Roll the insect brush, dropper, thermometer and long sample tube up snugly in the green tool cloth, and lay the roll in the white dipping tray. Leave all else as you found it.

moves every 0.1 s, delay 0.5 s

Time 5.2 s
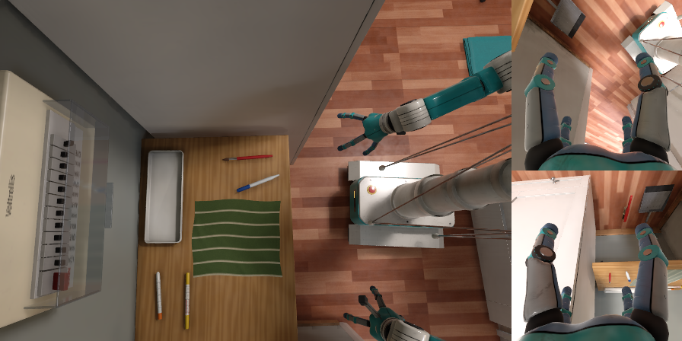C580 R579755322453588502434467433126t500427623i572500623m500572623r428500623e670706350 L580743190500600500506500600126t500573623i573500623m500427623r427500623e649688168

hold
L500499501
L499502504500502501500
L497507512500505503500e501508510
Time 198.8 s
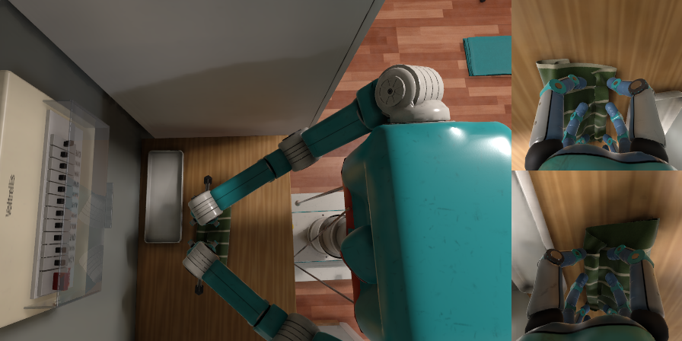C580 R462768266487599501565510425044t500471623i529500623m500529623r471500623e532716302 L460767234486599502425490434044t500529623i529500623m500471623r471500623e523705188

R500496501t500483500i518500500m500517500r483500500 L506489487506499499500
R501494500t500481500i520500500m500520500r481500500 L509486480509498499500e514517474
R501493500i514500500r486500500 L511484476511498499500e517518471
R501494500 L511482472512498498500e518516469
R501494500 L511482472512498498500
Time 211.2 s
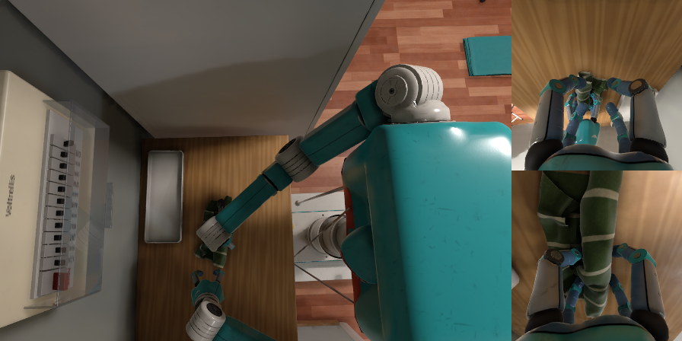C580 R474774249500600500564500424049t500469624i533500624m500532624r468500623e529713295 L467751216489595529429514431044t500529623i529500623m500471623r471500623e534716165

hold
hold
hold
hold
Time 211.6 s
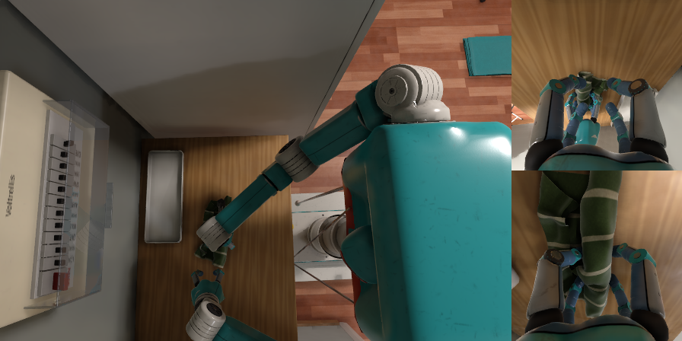C580 R474774249500600500564500424049t500469624i533500624m500532624r468500623e529713295 L467751216489595529429514431044t500529623i529500623m500471623r471500623e534716165

hold
hold
hold
hold
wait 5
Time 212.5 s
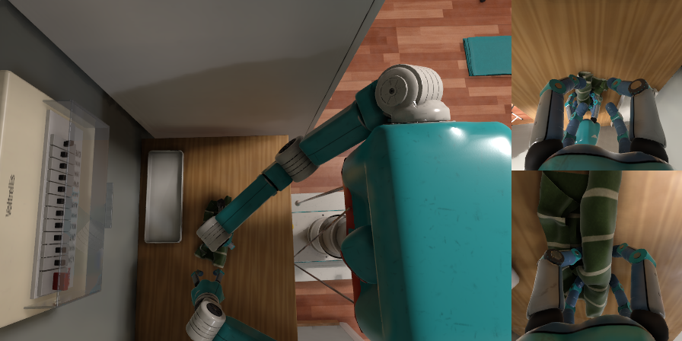C580 R474774249500600500564500424049t500470624i533500624m500532624r468500623e529713295 L467751216489595529429514431044t500529623i529500623m500471623r471500623e534716165

hold
hold
hold
hold
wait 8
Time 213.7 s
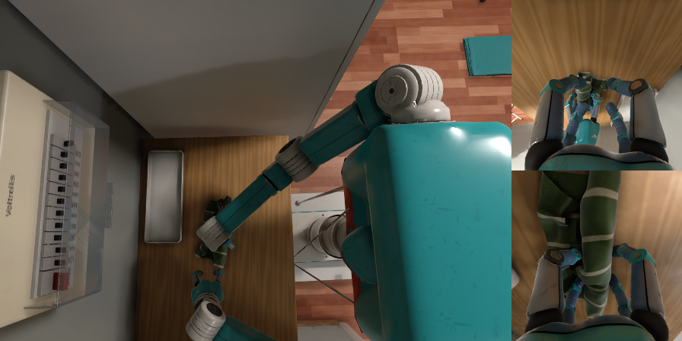C580 R474774249500600500564500424049t500469624i533500624m500532624r468500623e529713295 L467751216489595529429514431044t500529623i529500623m500471623r471500623e534716165

hold
hold
hold
hold
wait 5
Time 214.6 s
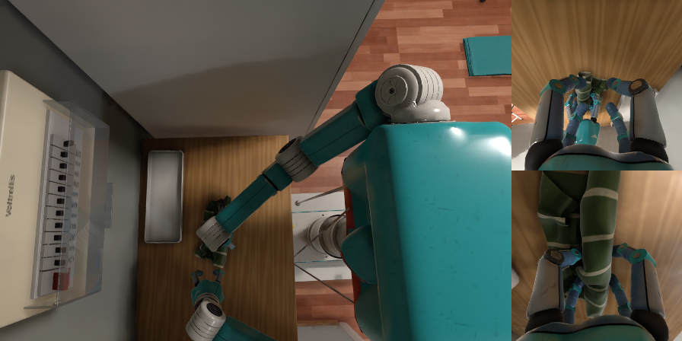C580 R474774249500600500564500424049t500470624i533500624m500532624r468500623e529713295 L467751216489595529429514431044t500529623i529500623m500471623r471500623e534716165

Rt500506498i492500498m500493498r507500498
R500499500t500507498i491500498m500492498r508500498
hold
Rm500491498
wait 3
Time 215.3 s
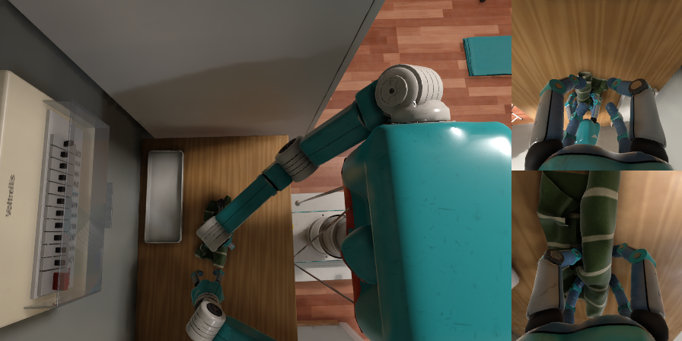C580 R474775249500600500564500424049t500470624i533500624m500532624r468500623e529713295 L467751216489595529429514431044t500529623i529500623m500471623r471500623e534716165

hold
R501497500
R501496500i496500499
R500496500
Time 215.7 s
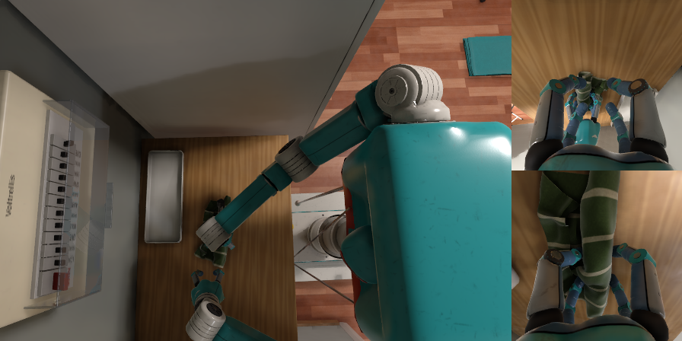C580 R474775249501600500564500424049t500470624i533500624m500532624r468500623e529713295 L467751216489595529429514431044t500529623i529500623m500471623r471500623e534716165

R500495500t500502500r503500500
R501494500
R501494500t500502500
R500494500t500503499i497500499m500498499r503500499
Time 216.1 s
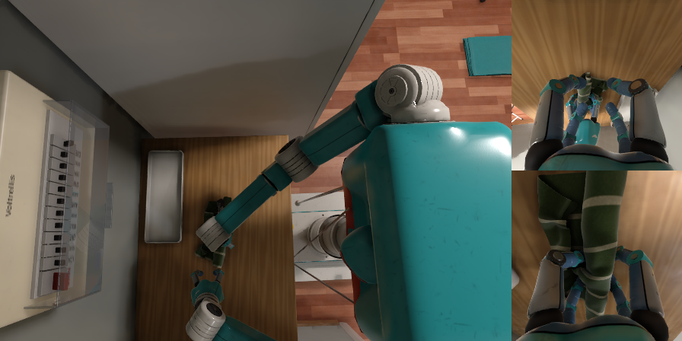C580 R474774249501600500564500424037t500475622i526500622m500525622r474500622e529713295 L467751216489595529429514431044t500529623i529500623m500471623r471500623e534716165

R500494500
Rm500497500r503500499
R501497500t500502500
hold
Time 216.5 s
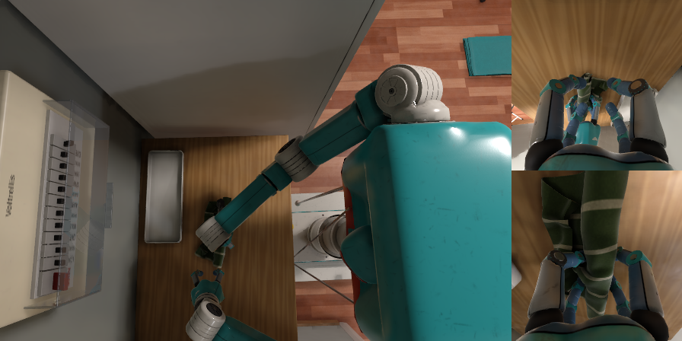C580 R474773249501600500564500423035t500476622i525500622m500524622r475500622e529713295 L467751216489595529429514431044t500529623i529500623m500471623r471500623e534716165

Ri497500500
Rt500503499r503500499
Rm500497499
Ri497500499r504500499
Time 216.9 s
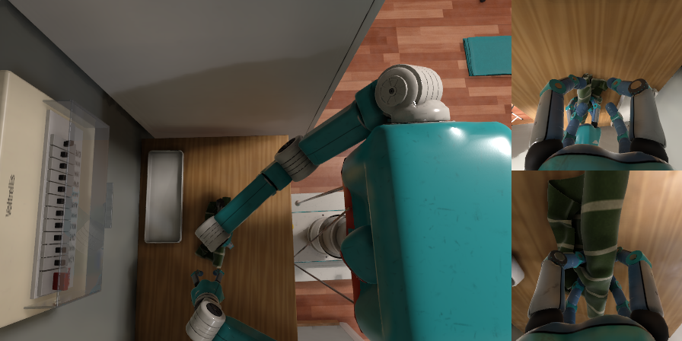C580 R474772249501600500564500424034t500477622i525500622m500524622r475500622e529713295 L467751216489595529429514431044t500529623i529500623m500471623r471500623e534716165

hold
Ri497500499
hold
hold
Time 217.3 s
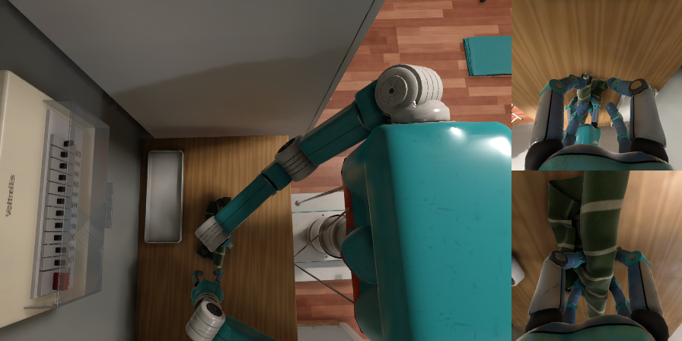C580 R474772249501600500564500424033t500477623i524500622m500523622r476500622e529713295 L467751216489595529429514431044t500529623i529500623m500471623r471500623e534716165

hold
hold
hold
hold
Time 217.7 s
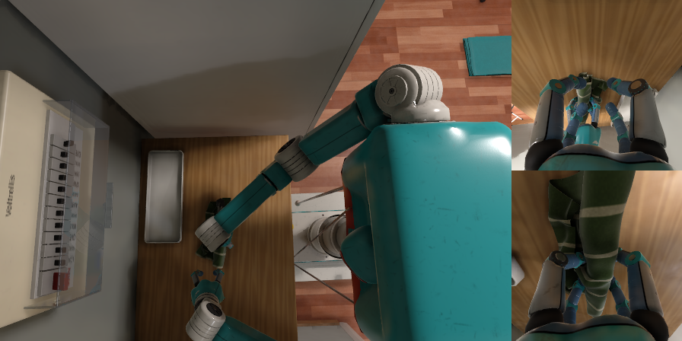C580 R474772249501600500564500424032t500478622i523500622m500523622r477500622e529713295 L467751216489595529429514431044t500529623i529500623m500471623r471500623e534716165

hold
hold
hold
hold
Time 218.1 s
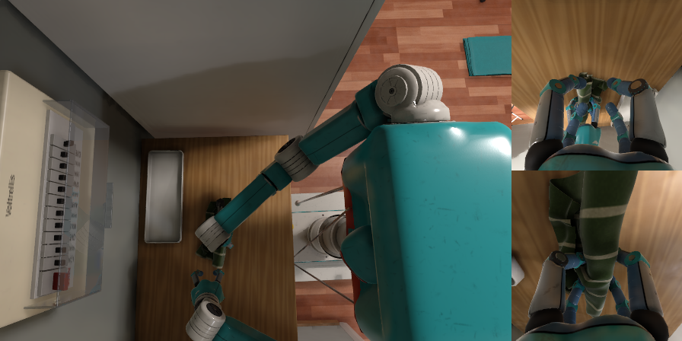C580 R474772249501600500564500424031t500478622i523500622m500523622r477500622e529713295 L467751216489595529429514431044t500529623i529500623m500471623r471500623e534716165

R501496500
R501494500
R500492500
R500490500
R500490500
R501492500
R501493500
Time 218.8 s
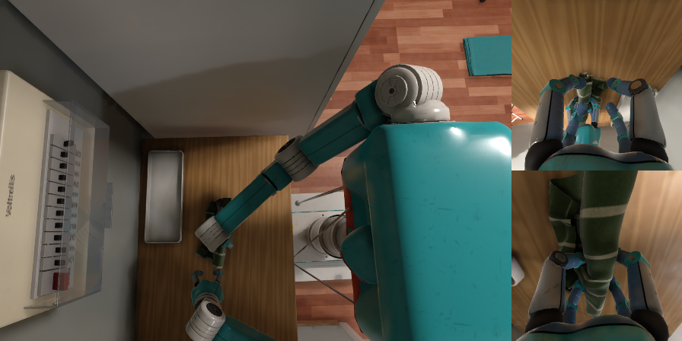C580 R474771249501600500564500424031t500478622i523500622m500523622r477500622e529713295 L467751216489595529429514431044t500529623i529500623m500471623r471500623e534716165

R501495500
hold
Rt500502500
hold
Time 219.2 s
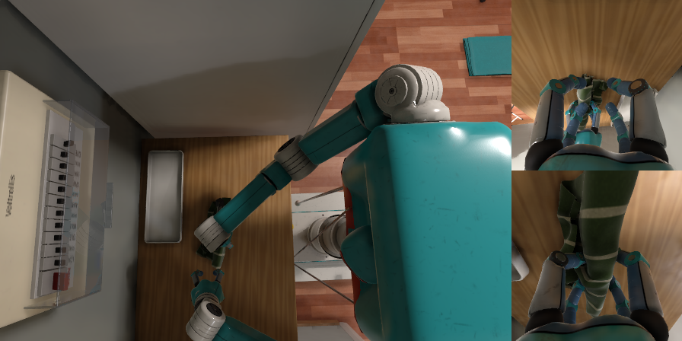C580 R474768249501600500564500424031t500478622i523500622m500523622r477500622e529713296 L467751216489595529429514431044t500529623i529500623m500471623r471500623e534716165

Ri498500500
Rt500502499m500497499
Ri497500499r503500499
Rt500503499i497500499
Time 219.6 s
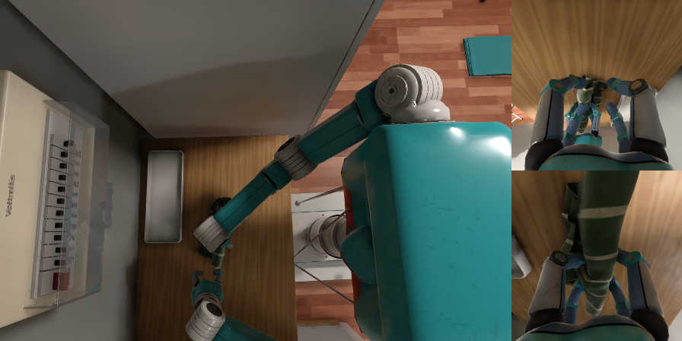C580 R474767249501600500564500424031t500478622i523500622m500523622r477500622e529713296 L467751216489595529429514431044t500529623i529500623m500471623r471500623e534716165

hold
hold
hold
hold
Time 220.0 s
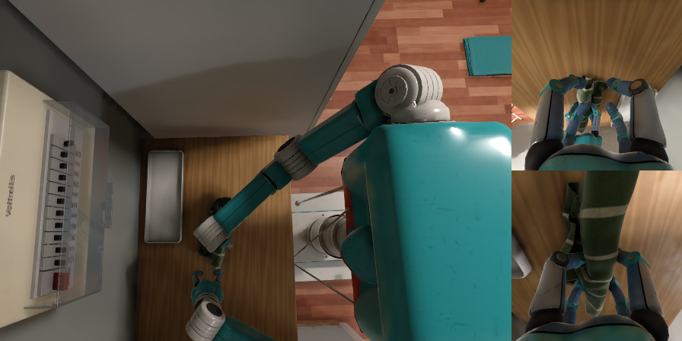C580 R474767249501600500564500424031t500478623i523500622m500522622r477500622e529713296 L467751216489595529429514431044t500529623i529500623m500471623r471500623e534716165

hold
Rm500497500
hold
R499496501
